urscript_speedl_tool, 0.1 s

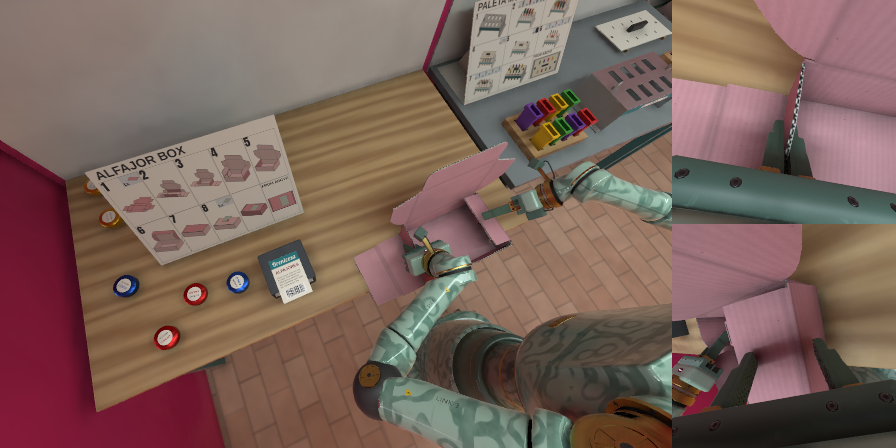R 453 741 324, -57 82 -2, 76 54 37, 66. L 233 812 246, -22 83 52, 92 0 39, 3. Base. Camera 1636, 3 93 36, 100 -3 0

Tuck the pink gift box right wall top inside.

speedl(in_tool([-0.015, -0.007, 0.048, -0.54, 0.29, -0.20]), a=5) # right
rq_move(102) # right
speedl(in_tool([0.000, 0.000, 0.000, 0.00, 0.00, 0.00]), a=5) # left
rq_move(245) # left
set_base([0.000, 0.000, 0.00])
